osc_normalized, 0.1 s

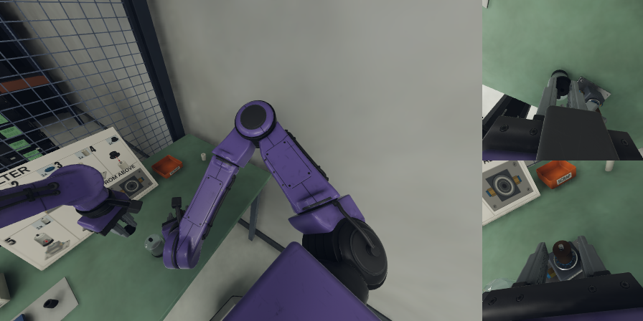R 462 -74 85, 80 -18 -57, -21 -98 0, 48. L 483 65 143, 0 0 -100, 56 -83 0, 20. Base. Camera 112 -54 611, 54 -47 -69, -66 -75 0

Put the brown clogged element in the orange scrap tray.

[0.000, 0.000, 0.000, 0.000, 0.000, 0.000, 0.76, 0.000, 0.000, 0.000, 0.000, 0.000, 0.000, 0.76, 0.000, 0.000, 0.000]
